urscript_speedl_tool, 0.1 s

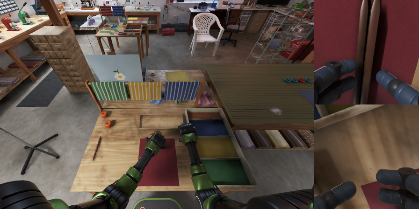R 188 865 444, -1 100 0, -23 0 -97, 22, tips 0 -20 130, 12 19 131, -12 19 131. L 3 900 396, 0 100 0, -1 0 100, 23, tips 0 20 146, 12 -20 147, -12 -19 147. Base. Head 0 48. Camera 941, 0 74 67, 100 0 0

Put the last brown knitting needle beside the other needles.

speedl(in_tool([0.000, 0.000, 0.000, 0.00, 0.00, 0.00]), a=5) # right
rq_move(211) # right
set_thumb([0.000, 0.000, 0.000]) # right
set_index([0.000, 0.000, 0.000]) # right
set_middle([0.000, 0.000, 0.000]) # right
speedl(in_tool([0.136, 0.009, -0.075, 0.00, 0.06, -0.45]), a=5) # left
rq_move(208) # left
set_thumb([0.000, 0.000, 0.000]) # left
set_index([0.000, 0.000, 0.000]) # left
set_middle([0.000, 0.000, 0.000]) # left
set_base([0.000, 0.000, 0.00])
set_head([0.00, 0.00])
